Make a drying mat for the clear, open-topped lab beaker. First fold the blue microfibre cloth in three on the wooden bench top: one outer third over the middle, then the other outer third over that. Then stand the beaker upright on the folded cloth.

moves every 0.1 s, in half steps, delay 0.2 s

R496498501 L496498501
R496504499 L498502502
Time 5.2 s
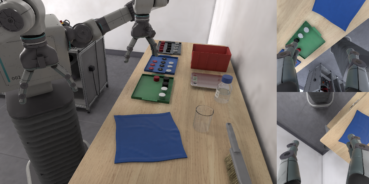C533 R433582375500600501585499552126t500425646i512574647m488574647e351563354 L504586454500600500414500448126t500575645i512426647m488426647e496555544

R498518498e503514494 L498516500e507524493
R498536498e504530488 L498534498e510546489
R500552498502500500500e506546483 L498552498502500500500e508558489
R500554498e506550483 L500554498e503554494
R498546500e506546483 L498546502e499546496
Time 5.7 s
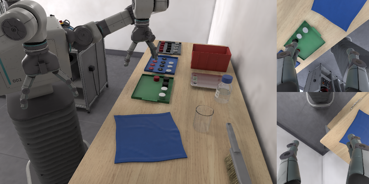C533 R433587375500600500585500552126t500425646i512574647m488574647e350566353 L504590454499600500414499448126t500575645i512426647m488426647e497559543

R494542501e508546483 L495540503500500500500e498544498
R494538503500500500500e510546483 L495536505e497542495
R496538501e510546483 L495538503e497544495
R498540502e510546483 L496540501e497544495
R495536503e510544483 L495538503e496546497
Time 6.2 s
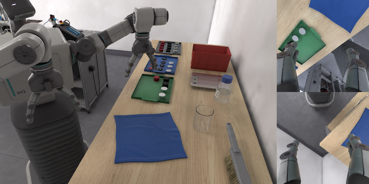C533 R433601375500600502585499552126t500425646i512574647m488574647e352579348 L505604454499600501414500448126t500575645i512426647m488426647e496571543

R495520505498500500500e512534485 L495524505e494542497
R493504507 L495506507498500500500e497532495
R495496505 L495496505
hold
hold
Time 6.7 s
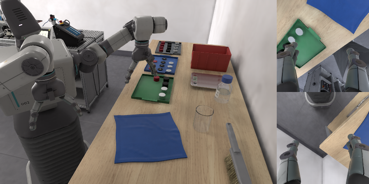C533 R433608375500600501585500552126t500425646i512574647m488574647e354588344 L505611454499600500414499448126t500575645i512426647m488426647e493581543

hold
R502502502500512498500t500501500i500499500m500499500e494486501 L500502498500498500500t500498500i500502500m500502500
R505502507500522498500t500507500i500493500m500493500e489468505 L503502496500494500500t500493500i500507500m500507500e505494493
R507500511500526498500t500512500i500488500m500488500e472416516 L503500496500492498500t500488500i500512500m500512500e503490494
R506502513502526500500t500511500i500489500m500489500e454366538 L501500496500494498500t500489500i500511500m500511500e501488494
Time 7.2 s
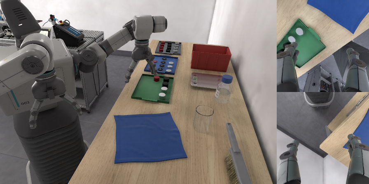C533 R434607376501600500588499547126t500426646i512573647m488573647e354587344 L505611454499600500415499447126t500574646i512427647m488427647e493581543

R505500511502530498500t500509499i500490499m500490499e449338566 L501500496500494500500t500491500i500511500m500511500e503490492
R505500509504534499500t500507500i500489500m500489500e462348586 L503500496500492500500t500493500i500511500m500511500e503492492
R507500507504536499500t500506500i500489500m500489500e479372596 L503500496498492500500t500495500i500511500m500511500e503492494
R509502507502536498500t500506500i500488500m500488500e494394602 L503502494498492500500t500495500i500511500m500511500e503492494
R509500509503536496500t500506500i500489500m500489500e504412605 L505502495500492500500t500494500i500511500m500511500e503492492
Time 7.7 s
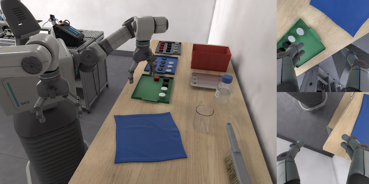C533 R436608379500600502597499523098t500441646i512556647m488556647e344555356 L506612453500600500419500442097t500559646i512445647m488445647e493578543

R513502510503542496500t500507500i500489500m500489500e516422619 L507504491500488500500t500492500i500511500m500511500e506492489
R509502505502534498500t500508500i500488500m500488500e518452589 L508504487500484500500t500492500i500511500m500511500e508494487
R504498501t500509500i500488500m500488500e513482538 L505502491498486500500t500491500i500512500m500512500e510498489
Rt500509500i500488500m500488500 Lt500491500i500512500m500512500
Rt500509500i500495500m500495500 L498496498t500491500i500510500m500510500
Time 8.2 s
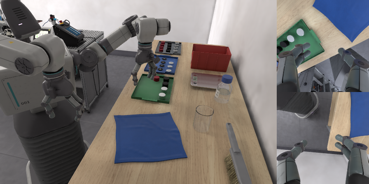C533 R439609381502600502600498494075t500449646i512541647m488541647e344533384 L508613451499600499424499435075t500551646i512459647m488459647e493576541

Rt500509500i500495500m500495500 L496498501t500491500i500505500m500505500
Rt500511500i500496500m500496500 Lt500490500i500504500m500504500
Rt500508500i500499500m500499500 Lt500489500
Rt500506499i500493499m500493499 Lt500494499i500506499m500506499
R496496501t500502500i500499500m500499500 L495494503i500501500m500501500
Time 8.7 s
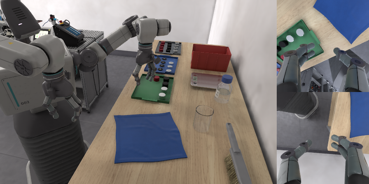C533 R439609380503600503600498493048t500465646i512530647m488530647e344532384 L508614450499600499426499433048t500536646i512471647m488471647e493576541

Rt500504499i500497499m500497499 Lt500497500
Rt500511498i500494499m500494499 Lt500498500i500498500m500498500
Rt500502500i500501500m500501500 L496498501
hold
R498498502t500496501 L498498500500498500500
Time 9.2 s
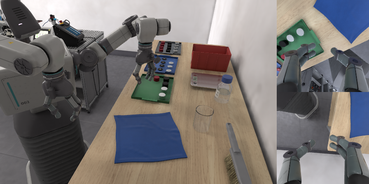C533 R439609381502600503600498493038t500471645i512526646m488526646e344532384 L508613450499600499426499433040t500530646i512473647m488473647e493576541

R503500510498492498500e508510487 L503500494500490500500
R511500520498480498500e513518478 L510504485500478500500
R519502525496472497500e522524471 L517510476500468500500
R525502526494468497500e528526472 L524512473498464500500
R526502528495466495500e530526472 L524512473498462500500
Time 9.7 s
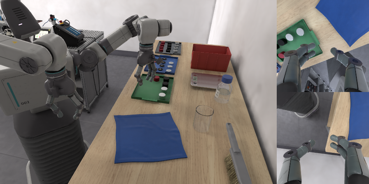C533 R441609383503600502600497502039t500471645i512527646m488527646e345534382 L510614448499600499433499425040t500529645i512472647m488472647e494576540

R526502530495466495500e530528474 L522512475498462500500
R526500530495464495500 L520514472498462500500
R526504530494464497500 L520516474498462500500
R526502530494464497500 L520514474498462500500
R528502532496466497500 L519512476498462500500
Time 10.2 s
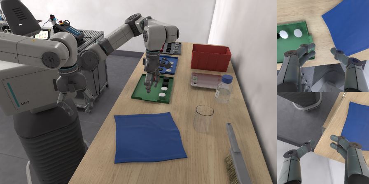C533 R448611390506600499595494532039t500471645i512527646m488527646e351540376 L516619441499600498462498408040t500529645i512472647m488472647e497572534

R526502530497466495500 L515510480498462502500
R526504530495464495500 L512508484498462502500
R526504530495464495500 L510508485496460499500
R526502532494464497500 L512512485498462500500
R523500527494468497500 L520530474498474500500
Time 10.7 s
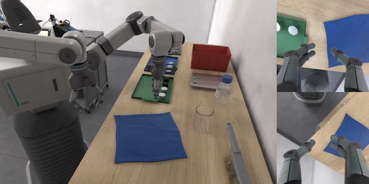C533 R455612397509600497582494557039t500471645i512527646m488527646e358542378 L521622435499600497492497400040t500529645i512472647m488472647e498569529

R519502523496472497500 L529552464498488500500
R518502519497474495500 L527564463
R516502516499478496500 L519556476
R506500513498486498500 L508534489
R499498506
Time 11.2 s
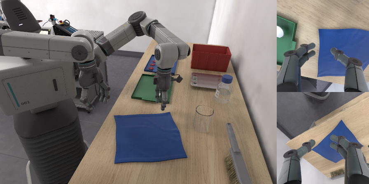C533 R462613403513599496561495579039t500471645i512527646m488527646e364545379 L528634428500600496511496401040t500529645i512472647m488472647e502567522

L498496502500500498500
hold
hold
hold
hold
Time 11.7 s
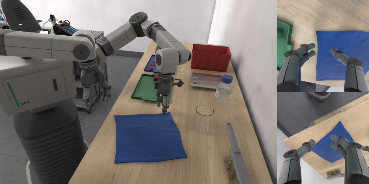C533 R463613405513599496558495581039t500471645i512527646m488527646e365545380 L529637427500600496511496401040t500529645i512472647m488472647e503568520

L496496501
R496496499
hold
L498496500
hold
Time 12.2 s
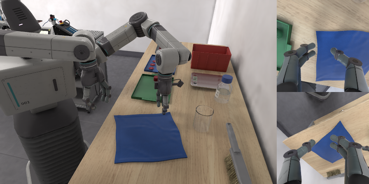C533 R463613404513599496558495581039t500471645i512527646m488527646e365545379 L529637427500600496511496401040t500529645i512472647m488472647e503568520

L498496502
R498498502
R499504504498496500500
R505514509496488501500e521520493
R510526517495478503500e534536486
R517534524494470503500e543552480
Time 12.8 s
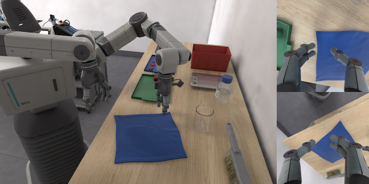C533 R463614404513599496557495582039t500471645i512527646m488527646e365545380 L529637427500600496511496401040t500529645i512472647m488472647e503568520

R522542529494462501500e550564476
R527542536492458499500e555574479
R531542539492456499500e557584482
R535540541494456497500e556590485
R537534539497460494500e551586493
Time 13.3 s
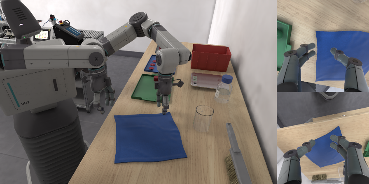C533 R469623410513599495533501595040t500471645i512528646m488527646e376558375 L529637426500600496511496401040t500529645i512472647m488472647e503568520

R537530537497464492500e549588499
R534524531497470492500e544588502
R529518524499476492500e534578503
R524512519499482494500e525560507
R516508514499486496500e521548509
